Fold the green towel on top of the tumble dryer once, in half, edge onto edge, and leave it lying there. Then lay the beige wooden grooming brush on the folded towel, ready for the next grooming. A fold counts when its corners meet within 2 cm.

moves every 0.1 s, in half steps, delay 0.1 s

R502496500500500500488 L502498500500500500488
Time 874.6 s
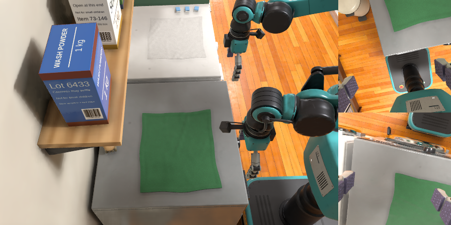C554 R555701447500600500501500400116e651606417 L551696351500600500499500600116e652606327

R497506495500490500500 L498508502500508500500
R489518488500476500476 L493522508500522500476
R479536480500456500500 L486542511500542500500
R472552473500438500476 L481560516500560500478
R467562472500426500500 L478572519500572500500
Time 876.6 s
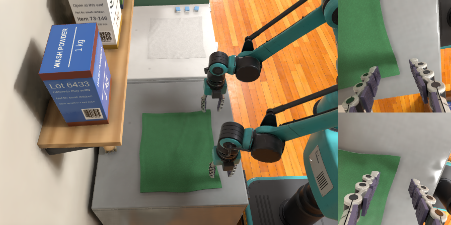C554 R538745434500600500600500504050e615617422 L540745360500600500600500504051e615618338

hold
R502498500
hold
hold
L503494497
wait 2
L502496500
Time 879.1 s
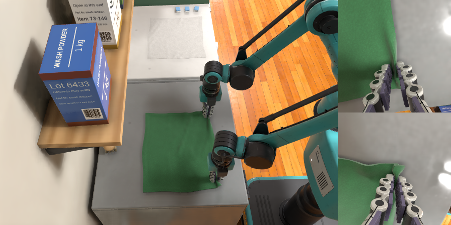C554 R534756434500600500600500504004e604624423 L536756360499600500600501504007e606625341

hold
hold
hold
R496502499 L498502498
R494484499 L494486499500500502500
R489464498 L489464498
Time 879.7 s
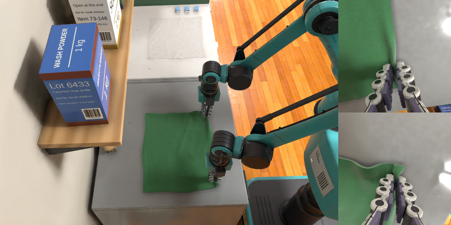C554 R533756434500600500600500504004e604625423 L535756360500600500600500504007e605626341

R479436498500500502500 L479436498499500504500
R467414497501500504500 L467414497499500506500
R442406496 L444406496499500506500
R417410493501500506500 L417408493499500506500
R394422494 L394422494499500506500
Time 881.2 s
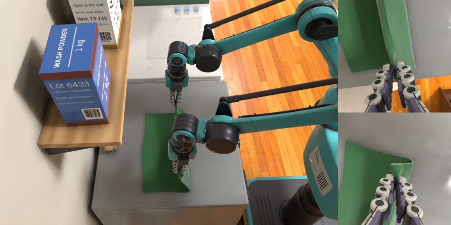C554 R500731433495600500600505504004e600628422 L502731359493600500600507504007e601628338

hold
R503494497
hold
hold
hold
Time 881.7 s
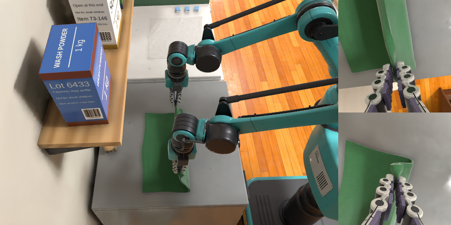C554 R500731432495600500600505504004e600628421 L502731359493600500600507504007e601628338

R481508498 L481508498
R458520497 L458520497
R440538497 L438536495
R429550495 L427550495
R431558494500500500500 L427558495
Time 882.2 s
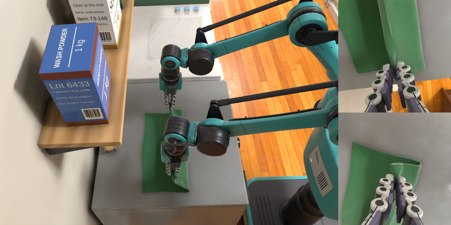C554 R493736432496600500600504504004e595632422 L494736359494600500600506504007e596633339

R434560496 L430560497
R440558497 L436558496
R446552497 L444554496
R456542497 L454544496
R465532497 L462534496
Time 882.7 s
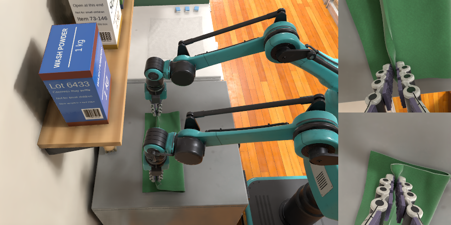C554 R479748431497600500600503504004e582648422 L480749358494600500600506504007e584649340

R475524497500500500500 L473522498
R481516496500500500510 L481514498500500502507
L489508498
hold
hold
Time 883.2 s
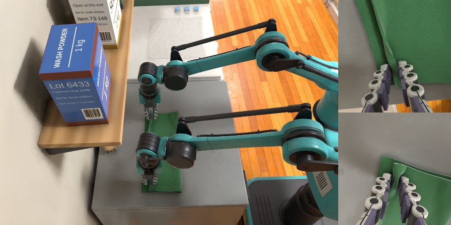C554 R474753431497600500600503504015e578658422 L474753358493600500600507504014e579658340

R500496500500500500521 L500496498500500502522
R491496498 L491494498
R481494498500500500530 L481492498500500500530
R475488497 L475490497
R475482497500500502515 L475484497500500500514
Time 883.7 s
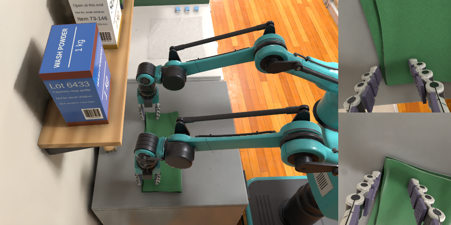C554 R472753431497600499600503504055e577660422 L472753358493600500600507504055e579660340

R479468498 L481470498
R487454499 L487454499
R494442499 L494442499
R498440498 L498438498
R500454498 L500454500
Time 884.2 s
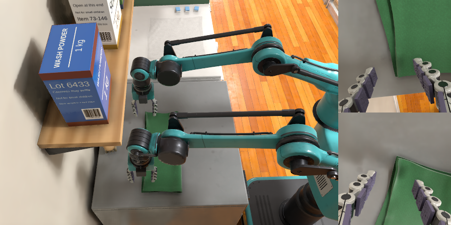C554 R468745431496600500600504504062e575662422 L468745358493600500600507504062e577663340

L502474500
hold
hold
hold
R504496499
R497484495505496503512 L513486495
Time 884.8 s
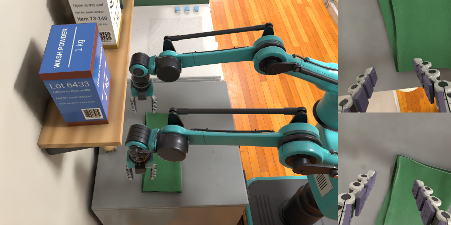C554 R468741431496600500600504504062e576661422 L468741358493600500600507504062e578661340

R484464485513490512500 L528470490
R460450466525482523524 L555454478
R435448445536474533500 L585446467
R411458429544468542513 L610446458
R395474420547466545500 L621450455
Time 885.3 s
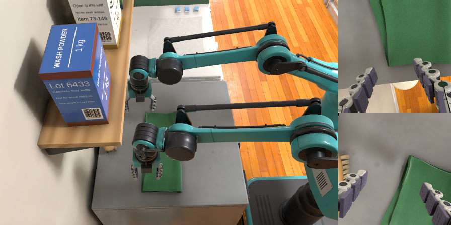C554 R462735427486598510598513514086e577657417 L476736355493600500600507504062e584649338

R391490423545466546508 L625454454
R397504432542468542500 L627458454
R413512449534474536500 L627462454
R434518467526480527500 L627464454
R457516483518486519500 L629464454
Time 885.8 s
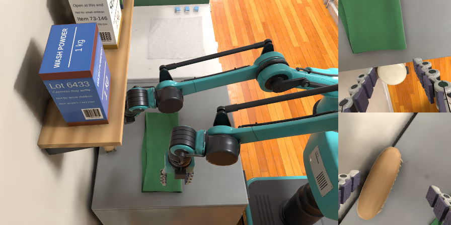C554 R440734412454583532585531542104e575664405 L501727346492600500600508504062e604625333

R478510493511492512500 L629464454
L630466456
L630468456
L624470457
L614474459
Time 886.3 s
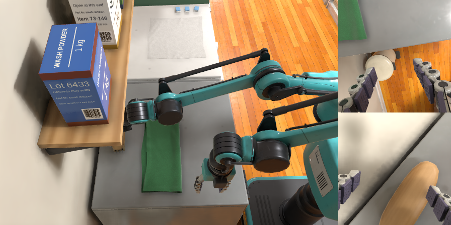C554 R434737410446576535580534550104e574669403 L528720336492600500600508504062e628611328

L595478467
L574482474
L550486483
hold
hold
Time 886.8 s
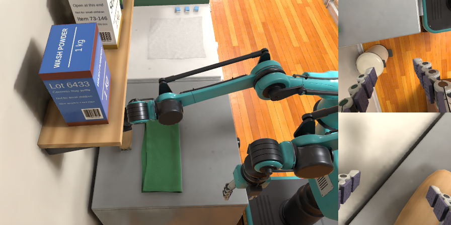C554 R435737410445576535580534550104e574669403 L547716329492600500600508504062e646607326

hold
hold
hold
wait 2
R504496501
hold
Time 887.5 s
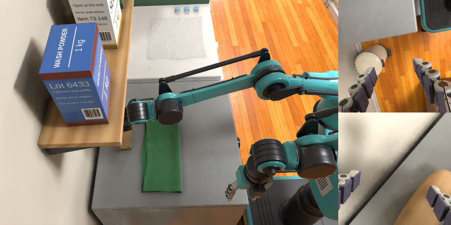C554 R434737410445576535580534550104e574669403 L548716329493600500600507504062e647607326

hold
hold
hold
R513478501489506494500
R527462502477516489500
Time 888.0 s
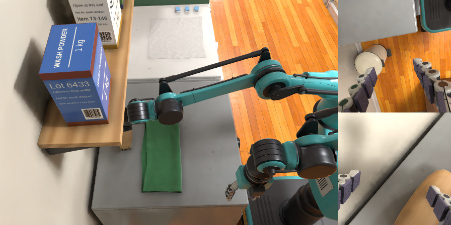C554 R435736410446576535580534550104e574668403 L548716329493600500600507504062e647607326

R559458506461526482500 L504496501
R583468507452534478500
R592492509450536476500
R582514509454532477500
R550528505463526479500
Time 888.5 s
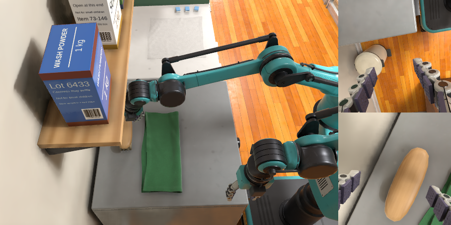C554 R448731411462590520592533522104e577658407 L548716329493600500600507504062e647606326

R519530504472520484500
R502522500481512490500
hold
hold
hold
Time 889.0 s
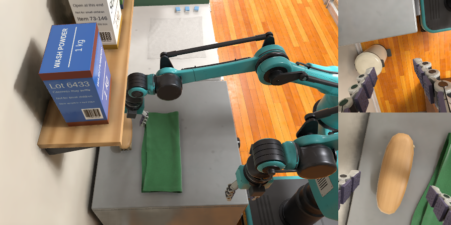C554 R451737412472596509596527507104e576661411 L548716329493600500600507504062e647607326

hold
hold
hold
R487516499500500500492
R476538495500500500485
R476558495
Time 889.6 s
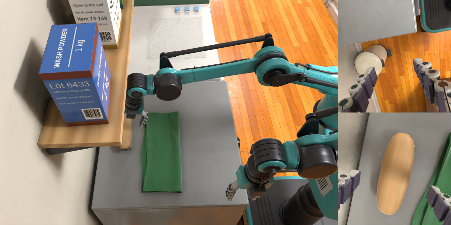C554 R451738412472596508596527507101e575662411 L548716329493600500600507504062e647606326

R485564497500500502494
R496556499
R502540500
R504522499
hold
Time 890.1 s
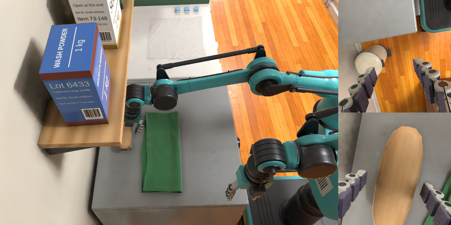C554 R448750411472596509596528507088e572673411 L548716329493600500600507504062e647606326

R502502502
R502498502500500500460
R502496502500500500460
R502496500500500500460
R502496500500500500462
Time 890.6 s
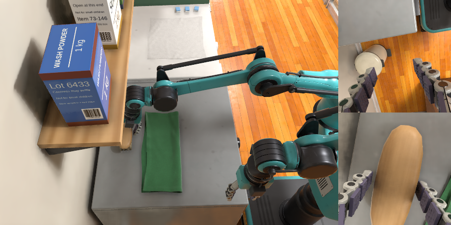C554 R448751411472596509596528507062e572674411 L548716329493600500600507504062e647606326

hold
hold
R504494499
R508474500
R515450501
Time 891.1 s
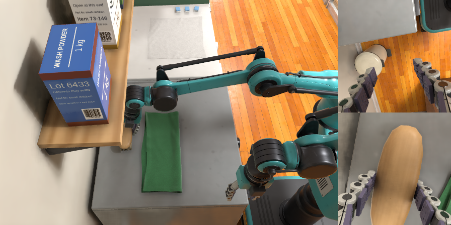C554 R448751411472596509596528507060e572674411 L548716329493600500600507504062e647607326

R525432501
R531428501
R525448501
hold
R506488501
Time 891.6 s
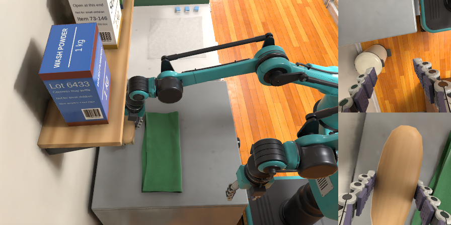C554 R452740411472595509596528507060e576662411 L548716329493600500600507504062e647606326

hold
hold
hold
R522484489500500498500
R544476478502502498500
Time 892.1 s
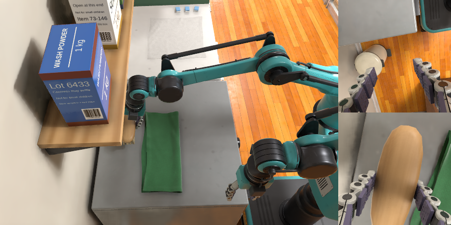C554 R452739411472596509596528507060e576661411 L548716329493600500600507504062e647606326

R574470464501504496500
R595470455501504496500
R607482448501504494500
R611496447501504494500
R602516451503506493500
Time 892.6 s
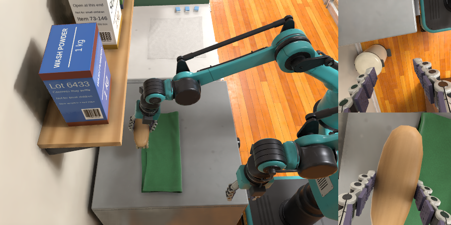C554 R469735403474596510597526505060e585644408 L548716329493600500600507504062e647606326

R589530458503506493500
R567542469501506494500
R547548480501504494500
R528544488
R515538493
